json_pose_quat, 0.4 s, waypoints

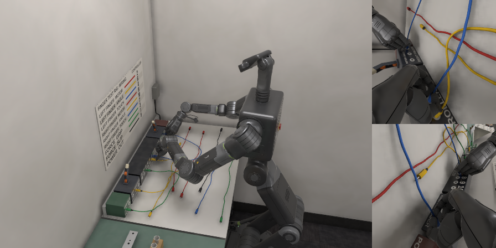R 593 -270 31, 63 -5 -78, -12 98 -16, 0, tips 18 37 105, 19 53 107, 7 44 67, -9 40 59, -21 40 54. L 567 -28 30, 59 21 -78, -12 98 17, 0, tips 19 -36 105, 20 -52 106, 7 -43 68, -10 -40 60, -21 -39 54. Base. Camera -181 1482 1296, 30 -80 -53, -94 -34 -1
{"right": {"position": [0.593, -0.270, 0.031], "rotation": [0.328, -0.085, 0.939, -0.054], "gripper": 0.000, "thumb": [0.018, 0.037, 0.105], "index": [0.019, 0.053, 0.107], "middle": [0.007, 0.044, 0.067], "ring": [-0.009, 0.040, 0.059], "little": [-0.021, 0.040, 0.054]}, "left": {"position": [0.567, -0.028, 0.030], "rotation": [0.318, -0.027, 0.942, 0.101], "gripper": 0.000, "thumb": [0.019, -0.036, 0.105], "index": [0.020, -0.052, 0.106], "middle": [0.007, -0.043, 0.068], "ring": [-0.010, -0.040, 0.060], "little": [-0.021, -0.039, 0.054]}, "base": [0.000, 0.000, 0.000]}

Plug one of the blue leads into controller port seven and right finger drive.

{"right": {"position": [0.604, -0.268, 0.034], "rotation": [0.332, -0.084, 0.938, -0.055], "thumb": [0.018, 0.044, 0.103], "index": [0.021, 0.046, 0.104], "middle": [0.007, 0.044, 0.064], "ring": [-0.010, 0.041, 0.057], "little": [-0.021, 0.041, 0.052]}, "left": {"position": [0.578, -0.023, 0.031], "rotation": [0.320, -0.028, 0.942, 0.102], "thumb": [0.019, -0.043, 0.102], "index": [0.021, -0.047, 0.104], "middle": [0.007, -0.043, 0.064], "ring": [-0.010, -0.041, 0.057], "little": [-0.021, -0.041, 0.052]}}
